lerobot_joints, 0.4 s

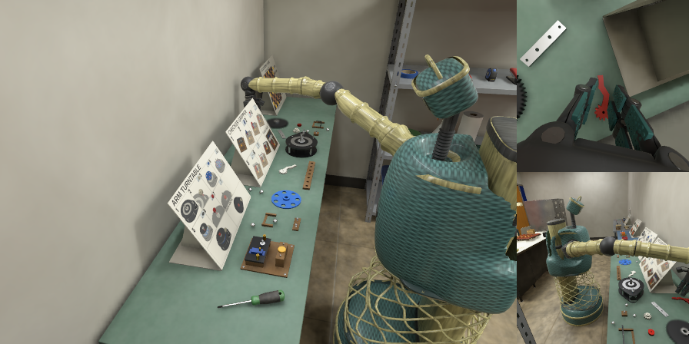R joints 112 39 42 39 -45 -98 23, 889 -589 78, -22 18 -96, 53 85 4, 29. Torso joints 407. Base. Camera 286 1078 885, 28 -80 -53, -95 -32 -2
{"j1.pos": 112.2, "j2.pos": 38.7, "j3.pos": 42.2, "j4.pos": 39.2, "j5.pos": -44.7, "j6.pos": -98.2, "j7.pos": 23.2, "grip.pos": 26, "t1.pos": 407.0, "forward.pos": 0.0, "left.pos": 0.0, "turn_left.pos": 0.0}

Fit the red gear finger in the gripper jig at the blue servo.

{"j1.pos": 111.8, "j2.pos": 38.6, "j3.pos": 42.0, "j4.pos": 39.9, "j5.pos": -44.5, "j6.pos": -96.9, "j7.pos": 23.8, "grip.pos": 26, "t1.pos": 407.1, "forward.pos": 0.1, "left.pos": 0.0, "turn_left.pos": 0.0}
